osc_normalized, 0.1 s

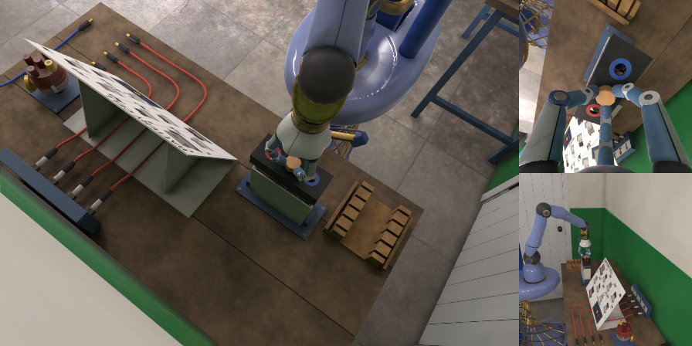R 447 105 1015, 0 0 -100, 100 -4 0, 23, tips 0 -18 146, 16 10 146, -18 11 146. Base. Camera 758 193 1629, -37 -19 -91, -58 81 7

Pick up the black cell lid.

[-0.002, -0.002, -0.014, 0.000, 0.000, 0.000, 0.88, 0.000, 0.000, 0.000, 0.000, 0.000, 0.000, 0.000, 0.000, 0.000, 0.000, 0.000, 0.000]
